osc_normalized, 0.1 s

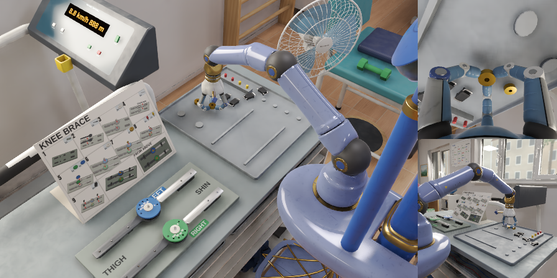R 658 -80 30, 0 0 -100, 97 25 0, 25, tips 0 -21 132, 18 9 133, -17 10 132. Base. Camera -133 888 1138, 44 -53 -72, -76 -65 1

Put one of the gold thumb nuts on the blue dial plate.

[-0.019, 0.028, 0.008, 0.000, 0.000, 0.000, 0.86, 0.000, 0.000, 0.000, 0.000, 0.000, 0.000, 0.000, 0.000, 0.000, 0.000, 0.000, 0.000]
